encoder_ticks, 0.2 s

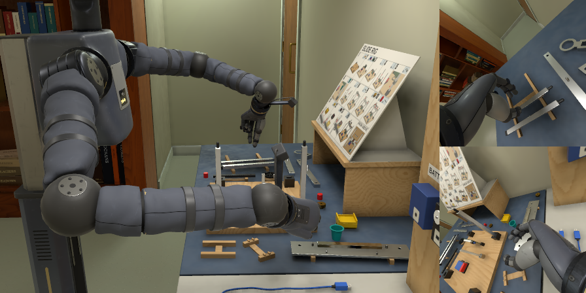R joints 20 62 -29 91 116 -48 18, 519 -273 942, -16 87 -47, 97 4 -24, 36, tips 15 22 124, 24 72 125, 6 73 125, -10 40 66, -21 39 60. L joints 78 46 -93 92 65 -113 139, 499 338 914, -16 -3 -99, 11 -99 1, 28, tips 15 -25 125, 24 -68 126, 7 -68 125, -10 -40 66, -22 -39 60. Torso joints 729. Base. Camera 362 -1112 1362, 1 95 -30, 100 -2 -2
2280,2757,1715,3087,3365,1502,2248,36,15,22,124,24,72,125,6,73,125,-10,40,66,-21,39,60,2930,2571,990,3097,2792,765,3630,28,15,-25,125,24,-68,126,7,-68,125,-10,-40,66,-22,-39,60,729,0,0,2048

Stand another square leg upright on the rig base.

2281,2760,1715,3090,3365,1502,2250,36,15,22,124,24,72,125,6,72,125,-10,41,65,-21,39,60,2942,2554,927,3068,2807,812,3645,26,15,-27,125,24,-67,126,7,-68,125,-10,-40,66,-21,-39,60,728,0,0,2048
